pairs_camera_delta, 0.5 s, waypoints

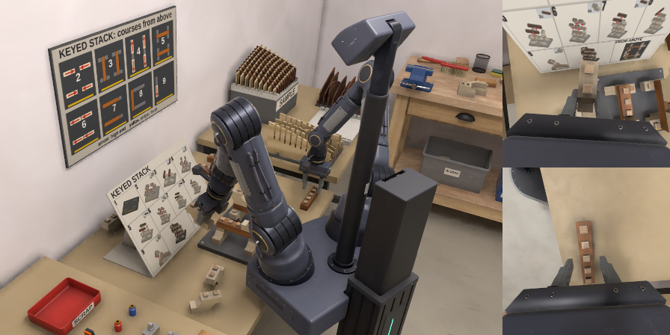R 234 79 1925, -6 85 52, -89 -27 35, 50. L -145 155 1542, -36 65 67, 62 -37 70, 29. Base. Camera 1105, 6 -85 -52

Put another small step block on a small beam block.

R: position x=+0 y=+0 z=+0 rotation rx=-0.2 ry=+0.2 rz=+0.0 | L: position x=+59 y=-23 z=+74 rotation rx=+0.9 ry=-10.0 rz=-6.4 grip=-29 | base forward=+0 left=+0 turn_left=+0.0
